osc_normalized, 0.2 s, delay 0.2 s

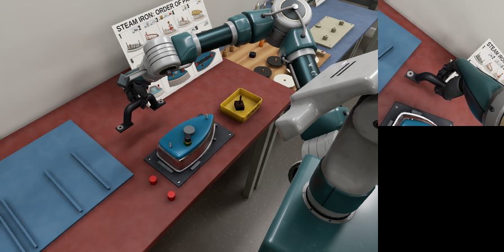R 581 -129 153, 0 0 -100, 98 -19 0, 17, tips 15 31 125, 24 62 125, 7 62 125, -10 43 55, -22 42 51. Base. Camera 113 308 707, 38 -57 -72, -83 -56 0

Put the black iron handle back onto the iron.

[-0.111, -0.031, 0.037, 0.000, 0.000, 0.000, 0.97, 0.000, 0.000, 0.000, 0.000, 0.000, 0.000, 0.000, 0.000, 0.000, 0.000, 0.000, 0.000, 0.000, 0.000, 0.000, 0.000, 0.000, 0.000]
